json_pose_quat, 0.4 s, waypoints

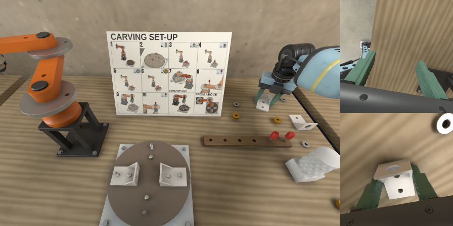R 661 -407 15, 0 0 -100, -45 -89 0, 48. L 262 480 207, 1 1 -100, 100 -2 1, 68. Base. Head 0 50. Camera 209 0 471, 64 0 -77, 0 -100 0
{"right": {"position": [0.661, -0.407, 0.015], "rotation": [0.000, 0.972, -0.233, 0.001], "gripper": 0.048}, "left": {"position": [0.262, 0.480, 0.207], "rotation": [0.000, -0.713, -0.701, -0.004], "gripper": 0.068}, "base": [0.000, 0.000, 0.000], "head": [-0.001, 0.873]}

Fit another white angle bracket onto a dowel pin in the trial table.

{"right": {"position": [0.635, -0.374, 0.064], "rotation": [-0.002, 0.975, -0.220, 0.001], "gripper": 0.038}, "head": [0.001, 0.873]}
